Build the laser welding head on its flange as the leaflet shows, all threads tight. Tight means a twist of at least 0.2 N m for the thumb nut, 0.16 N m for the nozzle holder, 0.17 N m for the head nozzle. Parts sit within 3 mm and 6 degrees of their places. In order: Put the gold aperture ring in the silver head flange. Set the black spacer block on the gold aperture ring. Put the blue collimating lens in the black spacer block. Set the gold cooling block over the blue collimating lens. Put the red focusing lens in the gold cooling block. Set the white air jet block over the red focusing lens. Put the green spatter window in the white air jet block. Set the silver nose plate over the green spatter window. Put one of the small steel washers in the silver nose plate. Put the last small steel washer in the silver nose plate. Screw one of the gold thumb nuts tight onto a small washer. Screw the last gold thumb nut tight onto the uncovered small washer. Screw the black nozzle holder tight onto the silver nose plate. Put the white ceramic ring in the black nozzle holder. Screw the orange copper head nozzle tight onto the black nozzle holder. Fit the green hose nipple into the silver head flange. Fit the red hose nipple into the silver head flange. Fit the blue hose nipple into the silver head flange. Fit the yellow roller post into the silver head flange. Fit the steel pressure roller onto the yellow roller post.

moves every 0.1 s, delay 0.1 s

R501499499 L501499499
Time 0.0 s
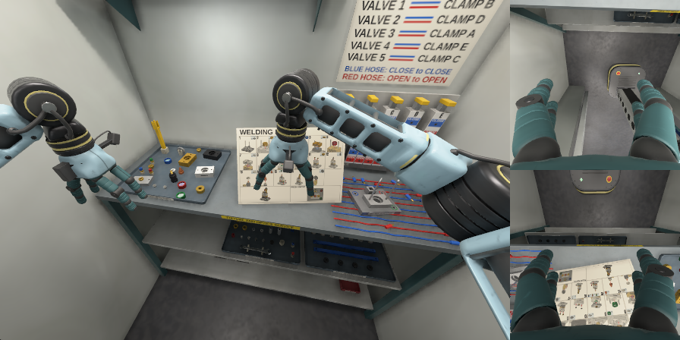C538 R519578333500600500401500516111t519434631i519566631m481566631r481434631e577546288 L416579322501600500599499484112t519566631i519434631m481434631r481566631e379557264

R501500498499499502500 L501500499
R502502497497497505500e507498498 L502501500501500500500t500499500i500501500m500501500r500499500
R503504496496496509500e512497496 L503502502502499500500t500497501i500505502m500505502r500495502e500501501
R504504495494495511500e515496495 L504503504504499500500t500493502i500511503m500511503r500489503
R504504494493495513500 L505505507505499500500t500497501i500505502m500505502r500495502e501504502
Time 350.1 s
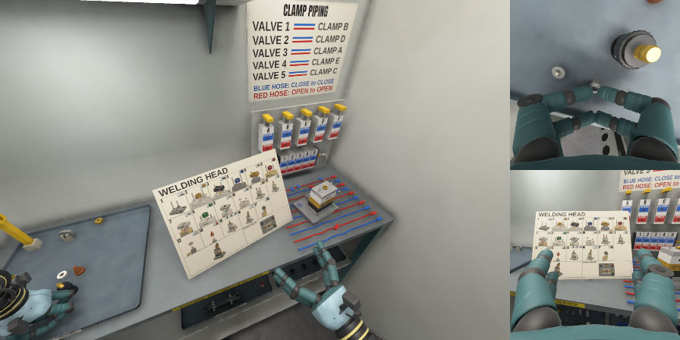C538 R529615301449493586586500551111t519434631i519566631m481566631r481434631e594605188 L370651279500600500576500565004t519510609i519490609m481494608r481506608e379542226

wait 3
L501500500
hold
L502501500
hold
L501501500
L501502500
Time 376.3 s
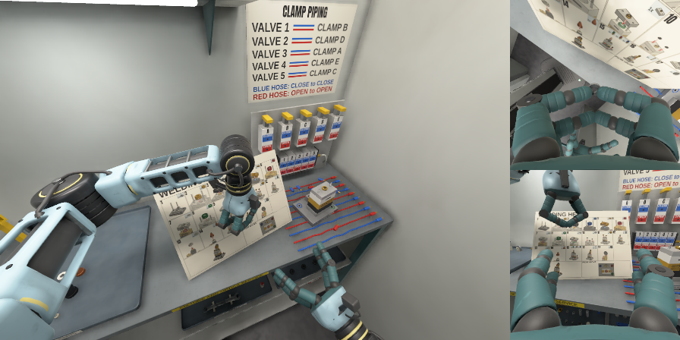C538 R529616301449493586586500551111t519434631i519566631m481566631r481434631e594605187 L494606324500600500552500586005t519510609i519489609m481494609r481506609e420564305

L512501505
L512502505
L512502504
L512502504500499500500
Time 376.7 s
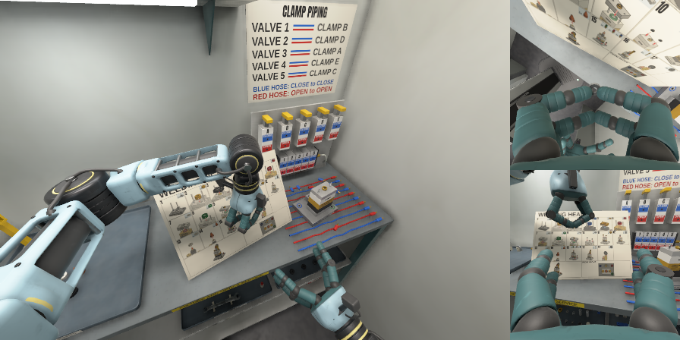C538 R529616301449493586586500551111t519434631i519566631m481566631r481434631e594605187 L497607325500600501552500586005t519510609i519489609m481494609r481506609e424565307

L511501504
L511501504
L512501504
L513501504
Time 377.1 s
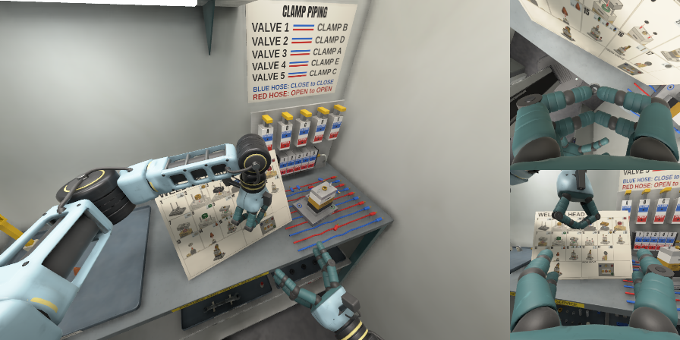C538 R529616301449493586586500551111t519434631i519566631m481566631r481434631e593605187 L501607327500600500551500586005t519510609i519489609m481494609r481506609e428565308

L513501505
L513501505
L513501505501499499500
L513500505
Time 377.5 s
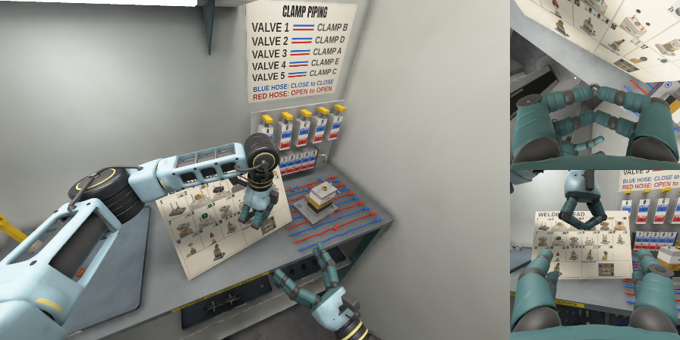C538 R529616301449493586586500551111t519434631i519566631m481566631r481434631e593605187 L505608328500600500551500586005t519510609i519489609m481494609r481506609e432564309

L512500505
L513500505500499500500t500497498i500507495
L512501505
L513501504
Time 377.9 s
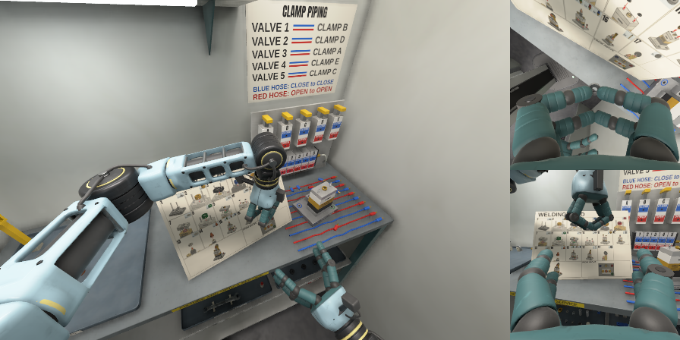C538 R529616301449493586586500551111t519434631i519566631m481566631r481434631e593605187 L509608330500600500550500587005t519510609i519489609m481494609r481506609e436564309

L512501504
L512501504
L512501504
L513502504
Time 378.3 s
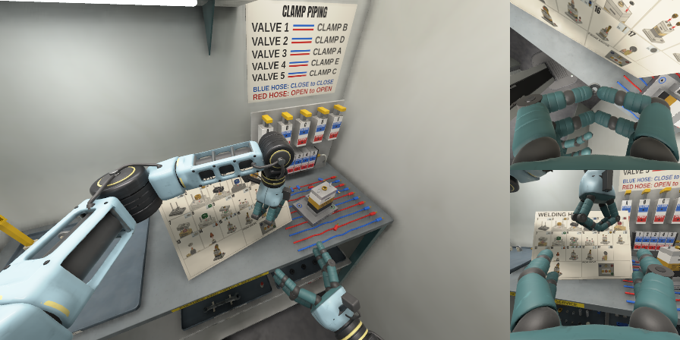C538 R529616301449493586586500551111t519434631i519566631m481566631r481434631e593605187 L513608332500600500550500587005t519510609i519489609m481494609r481506609e441564310

L512502505501499500500
L512501505
L510500504
L508500503
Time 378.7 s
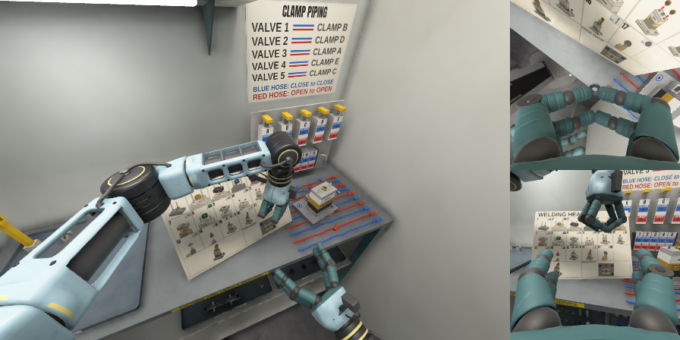C538 R529616301449493586586500551111t519434631i519566631m481566631r481434631e593605187 L517609334499600500549500587005t519510609i519489609m481494609r481506609e445564310

L506500502
L504500501
hold
hold
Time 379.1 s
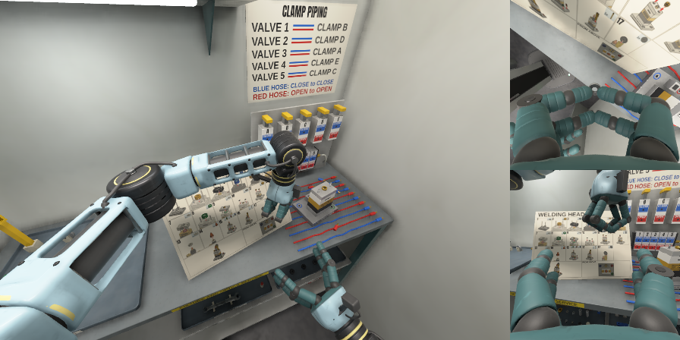C538 R529616301449493586586500551111t519434631i519566631m481566631r481434631e593605187 L519609335499600501549500587005t519510609i519489609m481494609r481506609e447563310

L500499499
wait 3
B501499500
hold
B502498500
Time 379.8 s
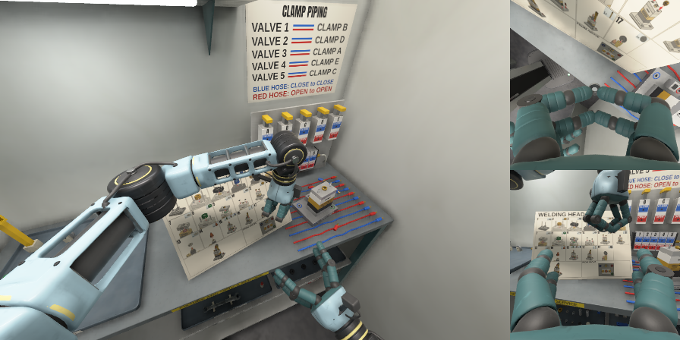C538 R529616301449493586586500551111t519434631i519566631m481566631r481434631e594605187 L519609335500600501549499587005t519510609i519489609m481494609r481506609e448563310

B502497500
B503496500
B503496500
B504495500
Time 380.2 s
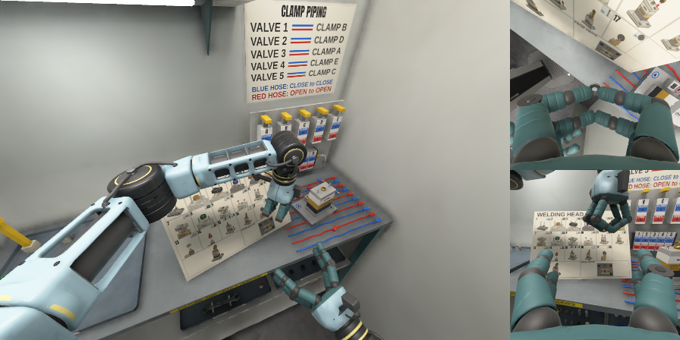C538 R529616301449493586586500551111t519434631i519566631m481566631r481434631e594605187 L519609335500600501549499587005t519510609i519489609m481494609r481506609e448563310

B505495500
B506494500
B506493500
B506492500
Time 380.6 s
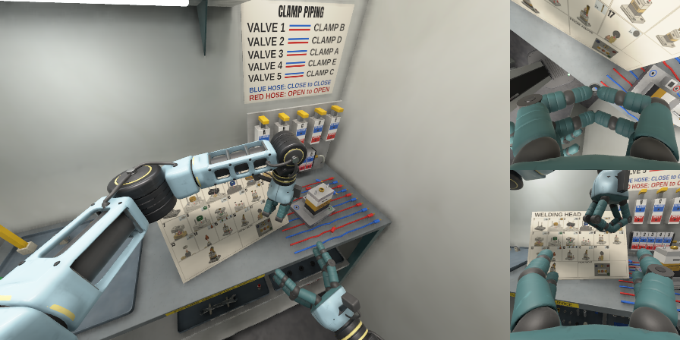C538 R529616301449493586586500551111t519434631i519566631m481566631r481434631e594605188 L519609335500600501549499587005t519510609i519489609m481494609r481506609e448563310

B507492500
B507492500
B507491500
B508490500
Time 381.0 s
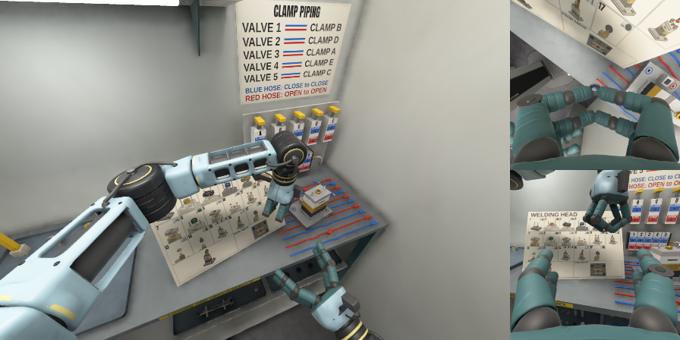C538 R529616301449493586586500551111t519434631i519566631m481566631r481434631e594605188 L519609335499600501549499587005t519510609i519489609m481494609r481506609e448563310

B509490500
B509489500
Li500507494 B509489500
B510489500
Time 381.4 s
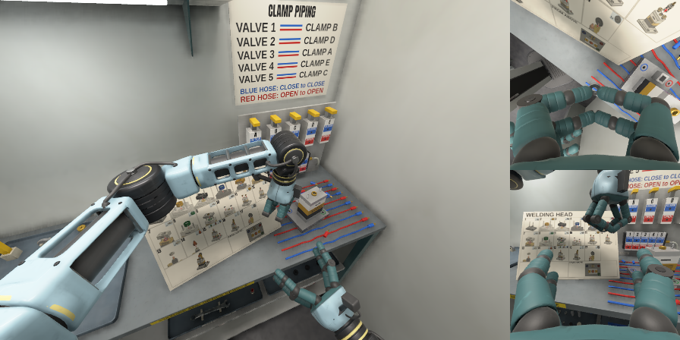C538 R529616301449493586586500551111t519434631i519566631m481566631r481434631e594605188 L519609335500600501549500587005t519510609i519489609m481494609r481506609e448563310

B510488500
B510487500
B511487500
B511488500
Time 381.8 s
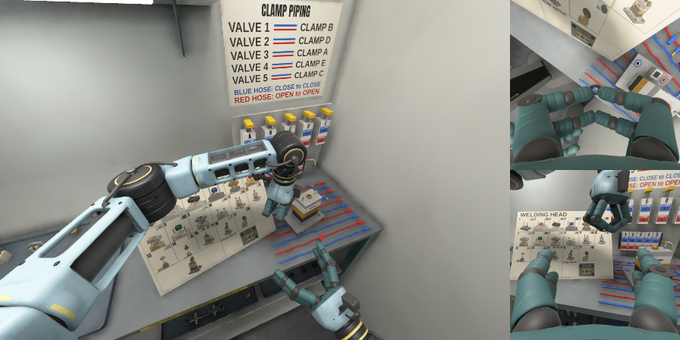C538 R529616301449493586586500551111t519434631i519566631m481566631r481434631e594605188 L519609335500600501549499587005t519511609i519490608m481494609r481506609e448563310

B511487500
B511487500
B511487500
B511487500
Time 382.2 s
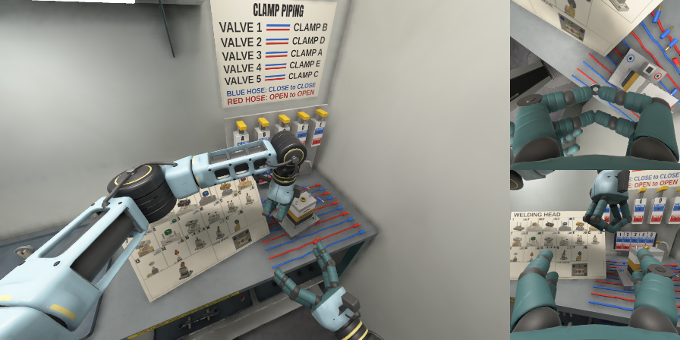C538 R529616301449493586586500551111t519434631i519566631m481566631r481434631e594605188 L519609335500600501549499587005t519511609i519490608m481494609r481506609e448563310

B512486500
B512486500
B512486500
B511487500
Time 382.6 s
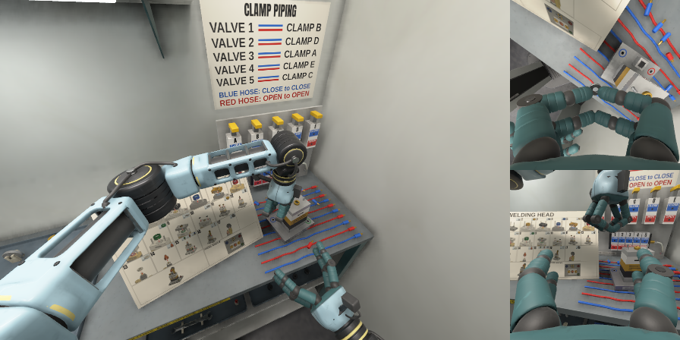C538 R529616301449493586586500551111t519434631i519566631m481566631r481434631e594605188 L519609335499600501549500587005t519511609i519490608m481494609r481506609e448563310

B511487500
Li500506496 B511487500
B512486500
B511487500
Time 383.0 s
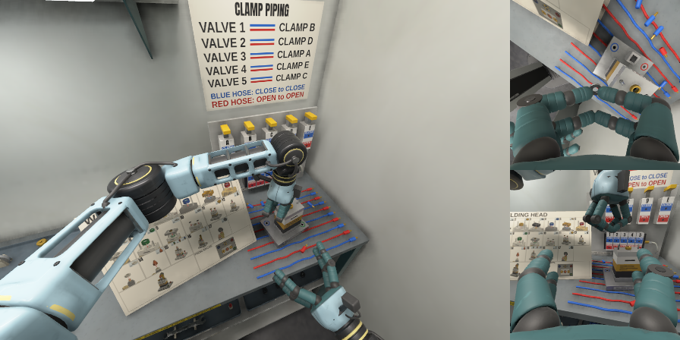C538 R529616301449493586586500551111t519434631i519566631m481566631r481434631e594605187 L519609335500600501549499587005t519511609i519490608m481494609r481506609e448563310

B511487500
B511487500
B511487500
B510488500
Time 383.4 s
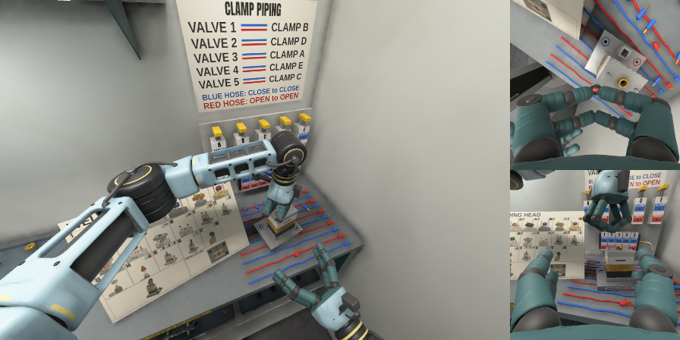C538 R529616301449493586586500551111t519434631i519566631m481566631r481434631e594605188 L519609335499600501549499587005t519511609i519490608m481494609r481506609e448563310

B510489500
B509489500
B509489500
B509489500
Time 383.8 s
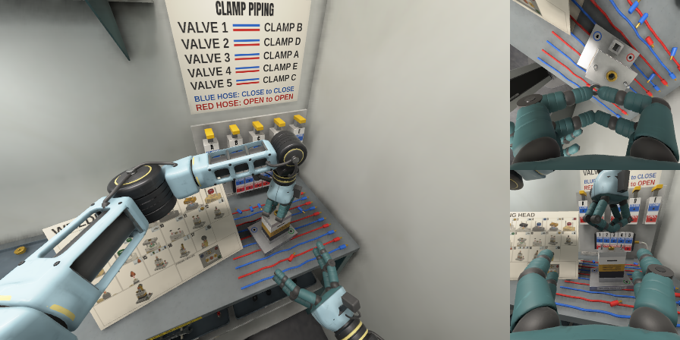C538 R529616301449493586586500551111t519434631i519566631m481566631r481434631e594605187 L519609334499600501549500587005t519511609i519490608m481494609r481506609e448563310

Lt500496497i500505497 B509490500
B508491500
B507492500
B507492500
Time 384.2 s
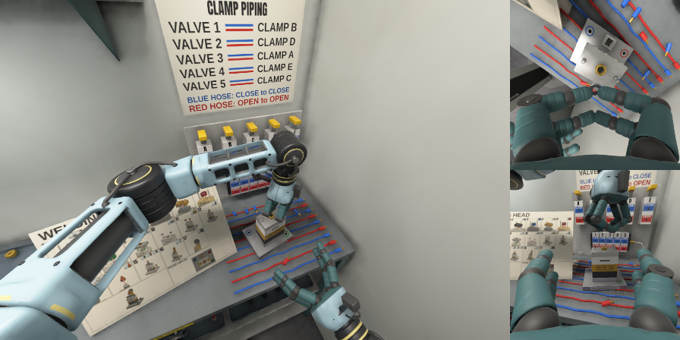C538 R529616301449493586586500551111t519434631i519566631m481566631r481434631e594605187 L519609335499600501549500587005t519510609i519490608m481494609r481506609e447563310

B506492500
B506492500
B505493500
B505494500
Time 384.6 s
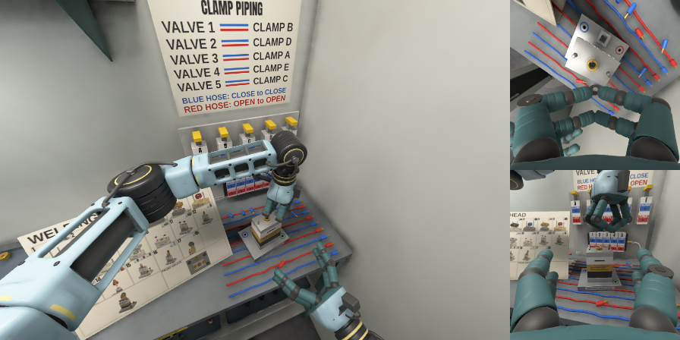C538 R529616301449493586586500551111t519434631i519566631m481566631r481434631e594605187 L519609335499600501549499587005t519510609i519490608m481494609r481506609e448563310

B505495500
B504496500
B503497500
B502497500
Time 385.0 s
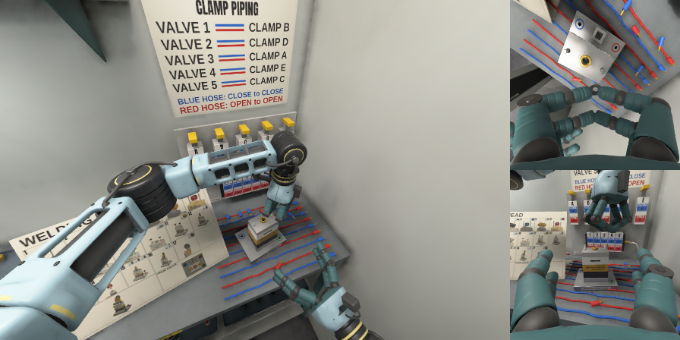C538 R529616301449493586586500551111t519434631i519566631m481566631r481434631e593605187 L519609334499600501549500587005t519510609i519490608m481494609r481506609e447563309

B502497500
hold
B501499500
hold
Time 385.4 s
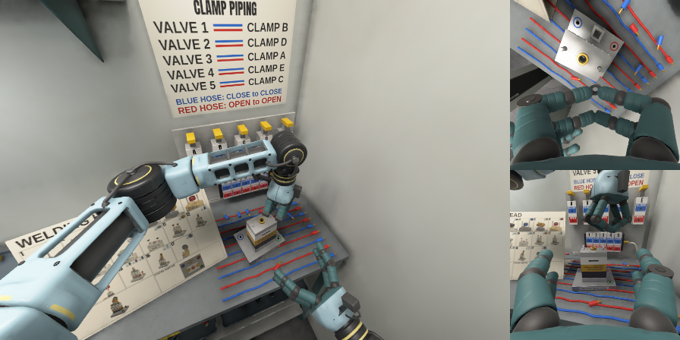C538 R529616301449493586586500551111t519434631i519566631m481566631r481434631e593605187 L519609335499600501549500587005t519510609i519490609m481494609r481506609e447563310

hold
hold
L499500499
L498502500
L498503500
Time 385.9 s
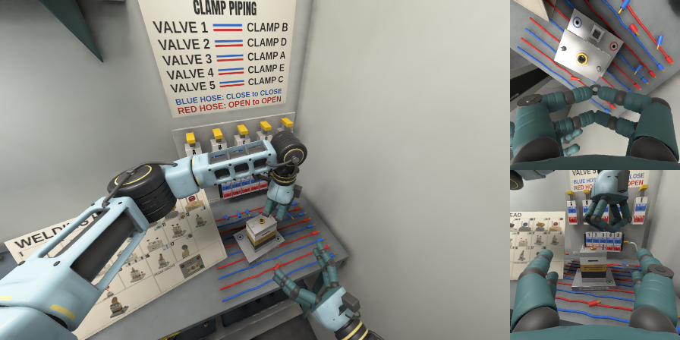C538 R529616301449493586586500551111t519434631i519566631m481566631r481434631e593605187 L519609335499600501549499587005t519510609i519490609m481494609r481506609e447563310

L498504501
L498505501
L497506502
L497507502
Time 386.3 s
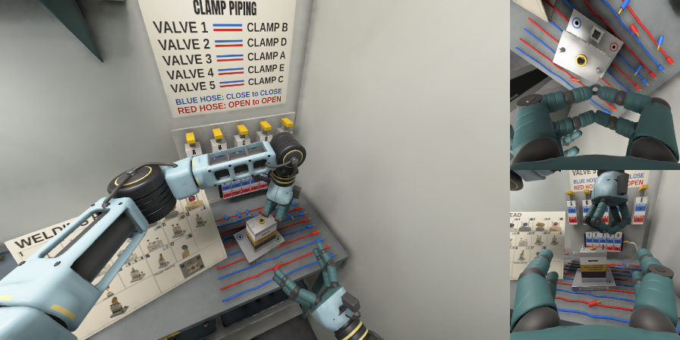C538 R529616301449493586586500551111t519434631i519566631m481566631r481434631e593605187 L519611335499600501549500587005t519510609i519490609m481494609r481506609e447564309

L497508503
L497508503
L497508503
L497508503
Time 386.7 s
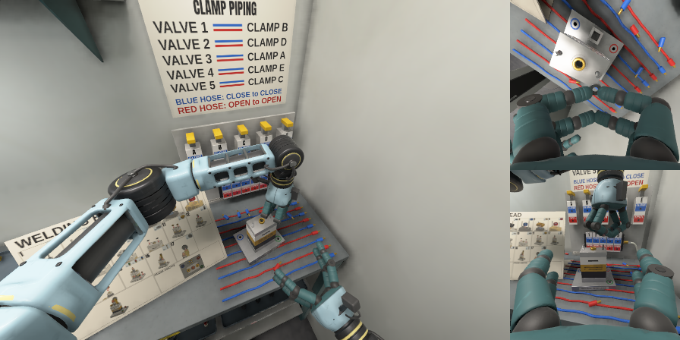C538 R529616301449493586586500551111t519434631i519566631m481566631r481434631e593605187 L518613336499600501549500587005t519510609i519490609m481494609r481506609e447565309

L497509502
L497509501
L498508501
L498507500
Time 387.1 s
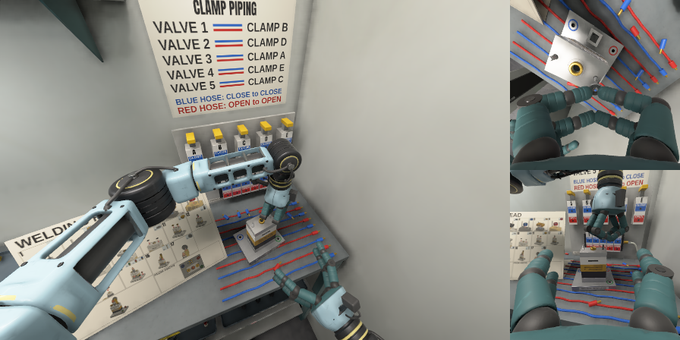C538 R529616301449493586586500551111t519434631i519566631m481566631r481434631e593605187 L517616337500600501549500587005t519510609i519489609m481494609r481506609e446566309

L499506499
L500505499
L500503499
L500502499
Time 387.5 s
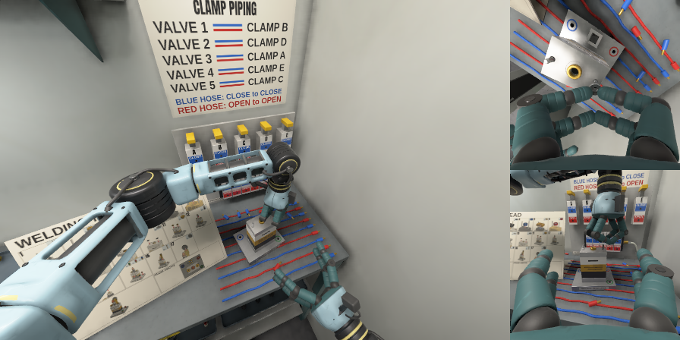C538 R529616301449493586586500551111t519434631i519566631m481566631r481434631e593605187 L517618337499600501549500587005t519510609i519489609m481494609r481506609e446567309

hold
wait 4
L499500499
L499501500
hold
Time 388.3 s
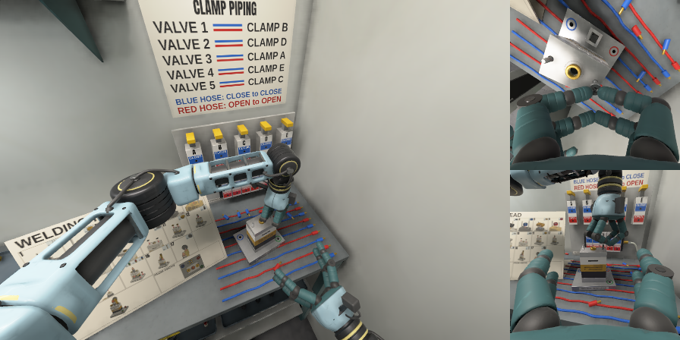C538 R529616301449493586586500551111t519434631i519566631m481566631r481434631e593605187 L518619337499600501549499587005t519510609i519489609m481494609r481506609e446567309

L499501499
L499501499t500495496i500505497
L499502499
L499502499
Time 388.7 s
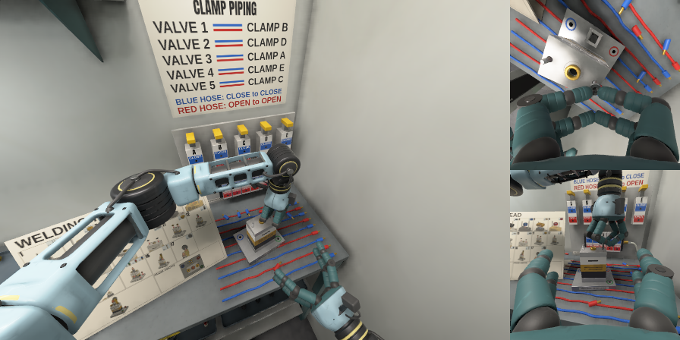C538 R529616301449493586586500551111t519434631i519566631m481566631r481434631e593605187 L518619337500600501549499587005t519510608i519489609m481494609r481506609e446568309

hold
L499501499t500497498
L499501499
L499502499
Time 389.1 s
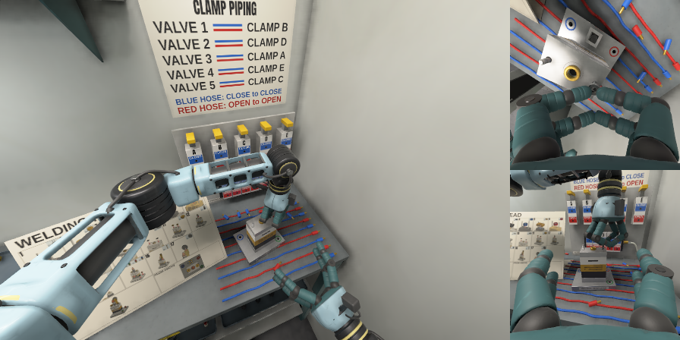C538 R529616301449493586586500551111t519434631i519566631m481566631r481434631e593605187 L518620337500600501549499587004t519509607i519488610m481494609r481506609e446568309

L499502499i500507495
L499502499
L499499499
L499499499
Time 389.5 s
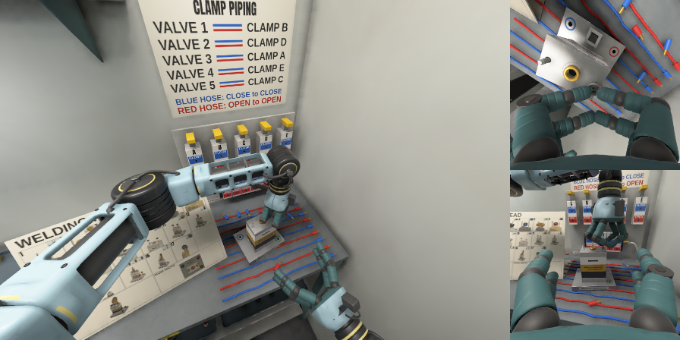C538 R529616301449493586586500551111t519434631i519566631m481566631r481434631e593605187 L518620338499600501549499587004t519509607i519489610m481494609r481506609e446568309

hold
hold
Lt500498499i500507494
hold
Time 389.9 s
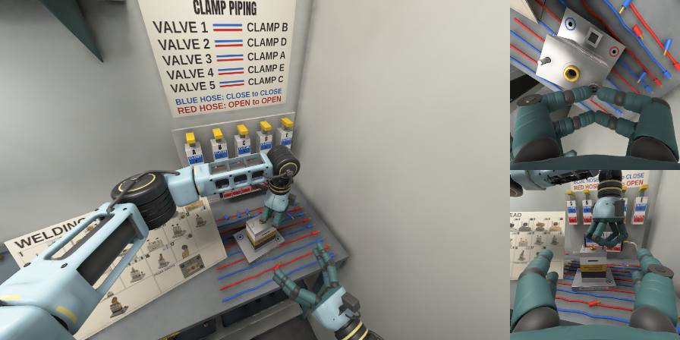C538 R529616301449493586586500551111t519434631i519566631m481566631r481434631e593605187 L518620337499600501549500587004t519509607i519489610m481494609r481506609e446568309

hold
hold
L499500499
L499501499
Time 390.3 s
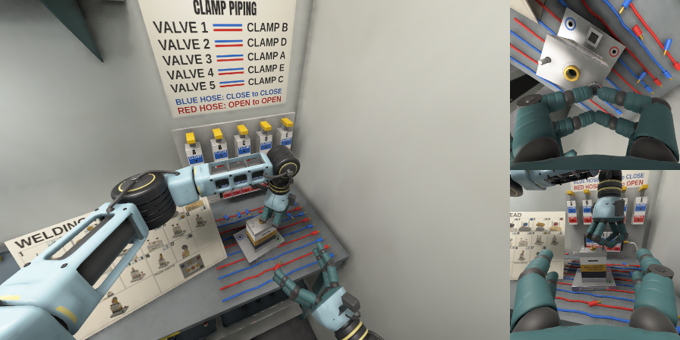C538 R529616301449493586586500551111t519434631i519566631m481566631r481434631e593605187 L518620337499600501549499587005t519510608i519489609m481494609r481506609e446568309

hold
L500501499
L500501499
hold
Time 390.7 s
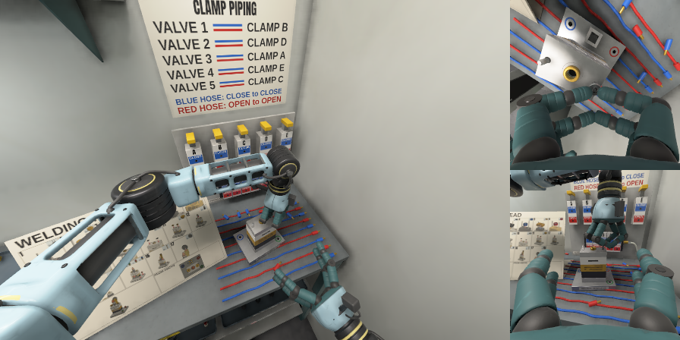C538 R529616301449493586586500551111t519434631i519566631m481566631r481434631e593605187 L518620337500600501549499587005t519510608i519489609m481494609r481506609e447568309

L499501499
hold
hold
hold
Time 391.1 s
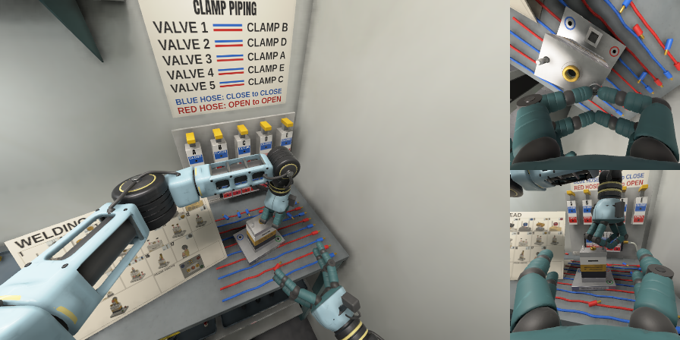C538 R529616301449493586586500551111t519434631i519566631m481566631r481434631e593605187 L518621337499600501549499587005t519510608i519489609m481494609r481506609e447568309

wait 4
L498499499
hold
hold
hold
Lt500497499i500506496m500505497r500495497
Lt500499500i500502499m500502499r500498499
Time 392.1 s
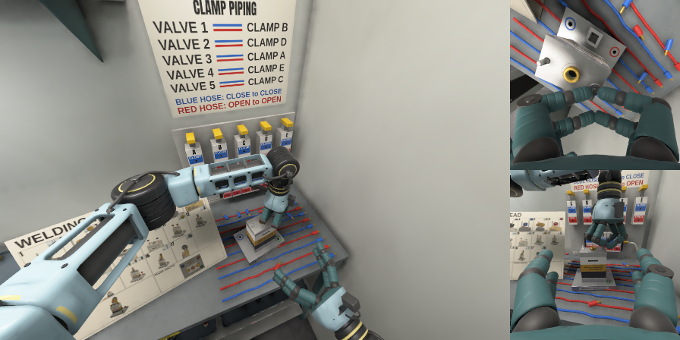C538 R529616301449493586586500551111t519434631i519566631m481566631r481434631e593605187 L517621337499600501549499587005t519510608i519489609m481494609r481506609e446568309

Lt500501500i500499500m500499500r500501500
Lt500503500i500497500m500497500r500503500
Lt500504499i500496500m500496499r500504499
Lt500502500i500498500m500494500r500506500
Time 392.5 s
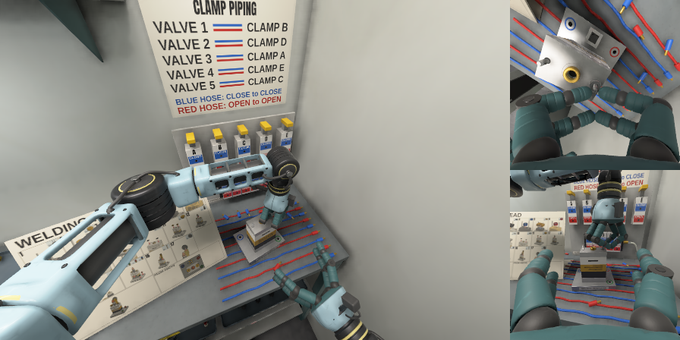C538 R529616301449493586586500551111t519434631i519566631m481566631r481434631e593605187 L517621337499600501549499587010t519513608i519487609m481491609r481509609e446568309

hold
Lm500496500
Lt500503500i500497500m500495500r500505500
Lt500504501i500496501m500495500r500505500
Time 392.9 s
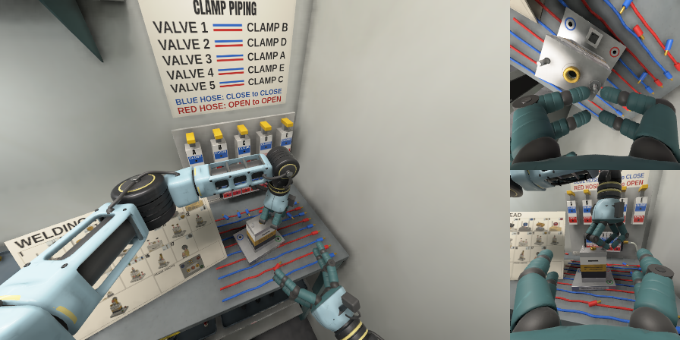C538 R529616301449493586586500551111t519434631i519566631m481566631r481434631e593605187 L517621337499600501549499587013t519515609i519485609m481485609r481514609e446568309

Li500496500
hold
Lt500503500i500497500m500497500r500503500
hold
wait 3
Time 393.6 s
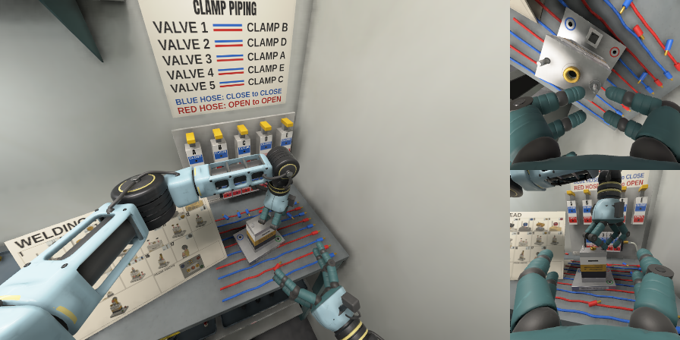C538 R529616301449493586586500551111t519434631i519566631m481566631r481434631e593605187 L517621337499600501549499587023t519520609i519481609m481480609r481520609e446568309

hold
L499496499
L499491500
L499484499
L498478498
L495473495500502500500
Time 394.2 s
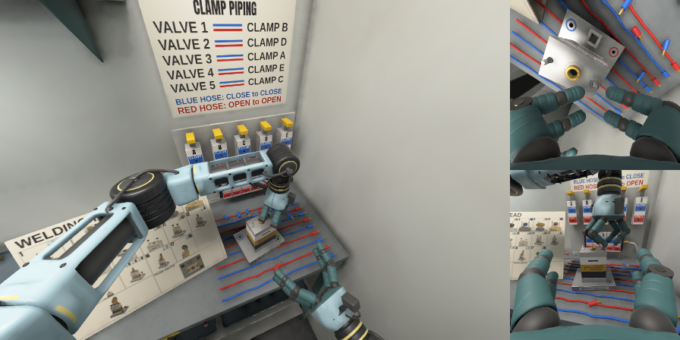C538 R529616301449493586586500551111t519434631i519566631m481566631r481434631e593605187 L517617337500600501549499587023t519520609i519481609m481480609r481520609e446567309

L489471491500505500500
L481472486500509500500
L474475481500512500500
L469477478499514500500
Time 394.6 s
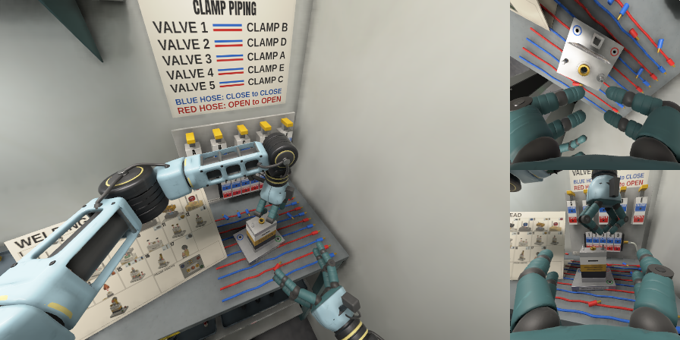C538 R529616301449493586586500551111t519434631i519566631m481566631r481434631e593605187 L513608334500600502555499583023t519520609i519481609m481480609r481520609e440563310

L467479476499515500500
L467479475499515501500
L467480475499515501500e466485495
L467480475499515501500
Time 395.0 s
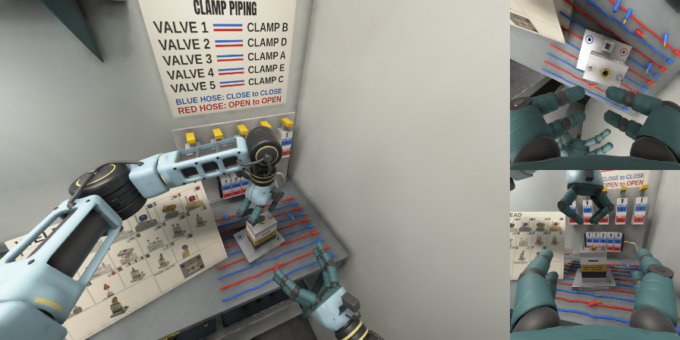C538 R529616301449493586586500551111t519434631i519566631m481566631r481434631e594605187 L502601326500600502569499572023t519520609i519481609m481480609r481520609e430561309

L467481475499515501500
L467481476499515501500
L468482477499515501500e469486489
L472483480499514500500e472482489
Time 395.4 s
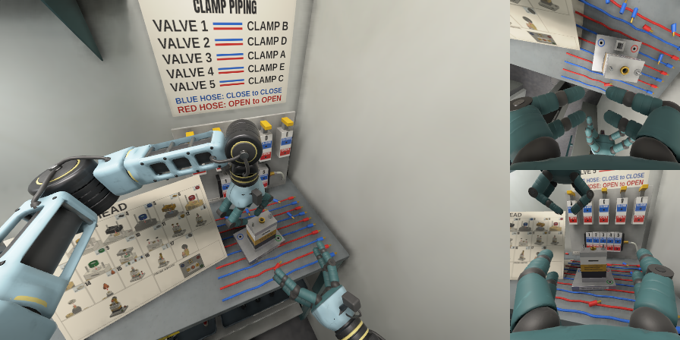C538 R529615301449493586586500551111t519434631i519566631m481566631r481434631e594605187 L493595320500600502579499562023t519520609i519481609m481480609r481520609e420556306

L476485482499512500500
L482488486499509500500
L486492489499506501500
L491495493
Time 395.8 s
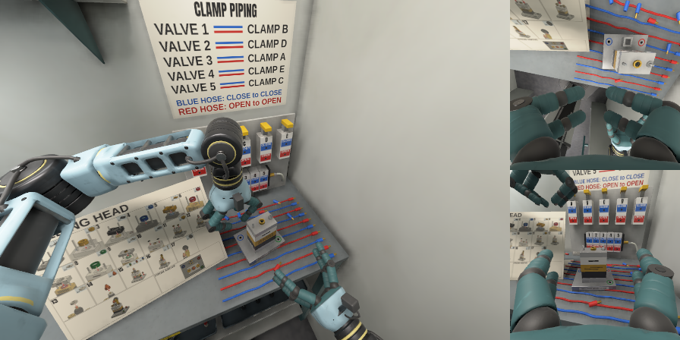C538 R529617301449493586586500551111t519434631i519566631m481566631r481434631e594605188 L487593315501600501585499552023t519520609i519481609m481480609r481520609e413554303

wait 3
L500499499
hold
hold
B496504500
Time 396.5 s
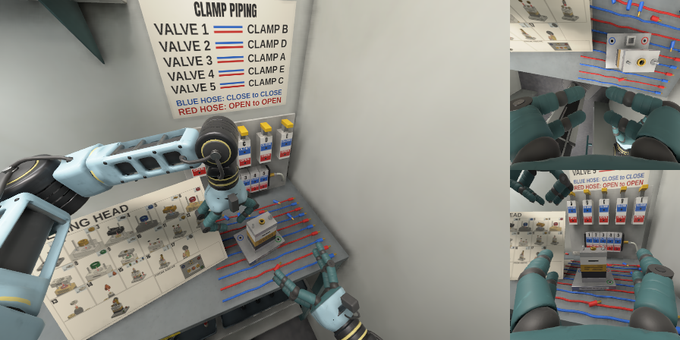C538 R529617301449493586586500551111t519434631i519566631m481566631r481434631e594605188 L486592314500600501586500551023t519520609i519481609m481480609r481520609e412554303

B490512500
B483521500
B476529500
B469536500
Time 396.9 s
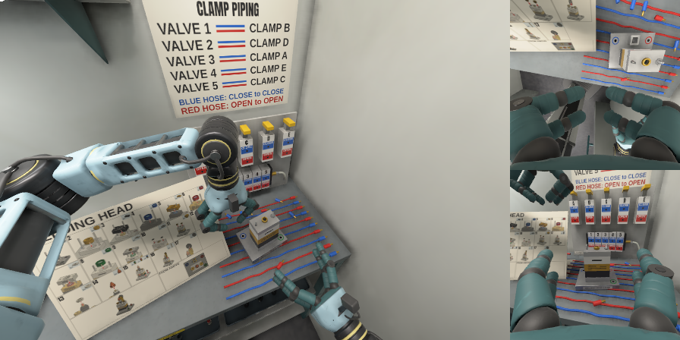C538 R528617300449493586586500551111t519434631i519566631m481566631r481434631e592605186 L485592314499600501586500551023t519520609i519481609m481480609r481520609e410554302

B464542500
B460546500
B457549499
B456552499
